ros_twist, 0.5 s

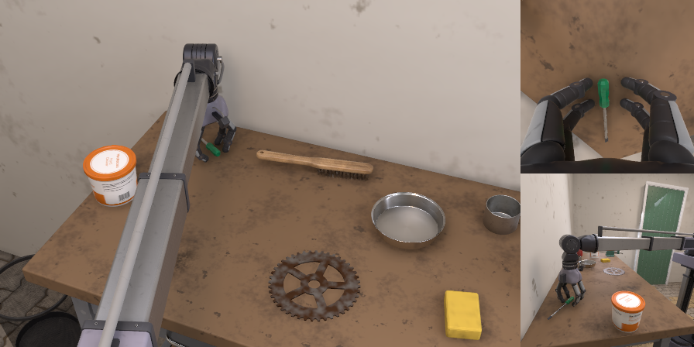R 1077 354 15, 0 0 -100, -85 52 0, 40, tips 19 -28 147, 18 28 146, -18 28 146, -18 -28 147. Camera -99 -341 1072, 69 33 -64, 40 -91 -4

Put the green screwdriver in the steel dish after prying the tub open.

twist: {linear: {x: 0.000, y: 0.000, z: 0.000}, angular: {x: 0.00, y: 0.00, z: 0.00}}
gripper: {position: 0.026}
thumb: {thumb_x: 0.000, thumb_y: 0.017, thumb_z: 0.000}
index: {index_x: 0.000, index_y: -0.015, index_z: 0.000}
middle: {middle_x: 0.000, middle_y: -0.017, middle_z: -0.001}
ring: {ring_x: 0.000, ring_y: 0.017, ring_z: 0.001}
